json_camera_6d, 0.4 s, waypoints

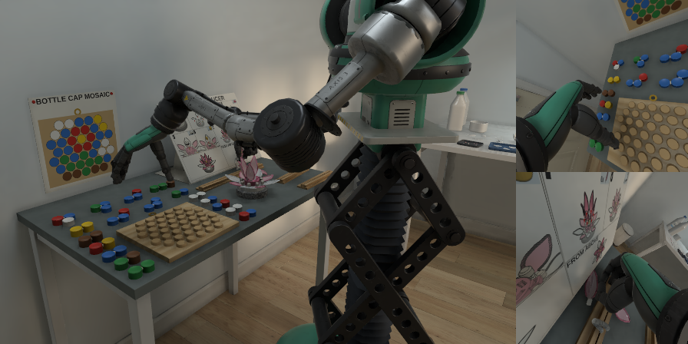R -59 -40 1508, -1 94 33, 44 -30 85, 0, tips 18 40 107, 19 53 108, 6 43 74, -10 40 66, -22 39 59. L -271 11 921, 0 95 32, 100 0 0, 96, tips 15 12 123, 21 -106 124, 4 -106 125, -13 -107 122, -28 -104 102. Base. Camera 476, 1 -95 -32
{"right": {"position": [-0.059, -0.040, 1.508], "rotation": [-0.900, -0.154, 0.409, 0.437, -0.296, 0.850], "gripper": 0.000, "thumb": [0.018, 0.040, 0.107], "index": [0.019, 0.053, 0.108], "middle": [0.006, 0.043, 0.074], "ring": [-0.010, 0.040, 0.066], "little": [-0.022, 0.039, 0.059]}, "left": {"position": [-0.271, 0.011, 0.921], "rotation": [0.000, -0.324, 0.946, 1.000, 0.003, 0.001], "gripper": 0.096, "thumb": [0.015, 0.012, 0.123], "index": [0.021, -0.106, 0.124], "middle": [0.004, -0.106, 0.125], "ring": [-0.013, -0.107, 0.122], "little": [-0.028, -0.104, 0.102]}, "base": [0.000, 0.000, 0.000]}

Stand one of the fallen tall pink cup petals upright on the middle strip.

{"right": {"position": [-0.064, -0.022, 1.516], "rotation": [-0.900, -0.155, 0.407, 0.436, -0.297, 0.850], "gripper": 0.000, "thumb": [0.019, 0.046, 0.103], "index": [0.020, 0.046, 0.104], "middle": [0.006, 0.043, 0.071], "ring": [-0.010, 0.040, 0.063], "little": [-0.021, 0.039, 0.056]}, "left": {"position": [-0.272, 0.011, 0.921], "rotation": [-0.001, -0.323, 0.946, 1.000, 0.004, 0.002], "gripper": 0.096, "thumb": [0.015, 0.012, 0.123], "index": [0.021, -0.106, 0.124], "middle": [0.004, -0.106, 0.125], "ring": [-0.013, -0.107, 0.122], "little": [-0.028, -0.104, 0.102]}, "base": [0.000, 0.000, 0.000]}
